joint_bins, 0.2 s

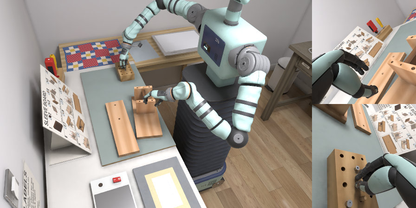R joints 35 84 -64 95 124 -31 -40, 417 -390 930, 0 0 -100, 71 70 0, 0, tips 13 33 104, 21 44 105, 6 45 105. L joints 22 40 -36 132 42 -74 58, 408 80 1042, 26 -25 -93, -83 44 -35, 36, tips 13 -15 105, 18 -64 106, 4 -64 105. Torso joints 367. Base. Camera 721 860 1867, -28 -65 -70, -93 35 5

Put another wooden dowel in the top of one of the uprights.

129 130 128 129 128 127 129 0 128 128 128 128 128 128 128 128 128 128 128 128 128 128 128 128 116 128 128 128 128 128 128 128 128 128 128 128 128 128
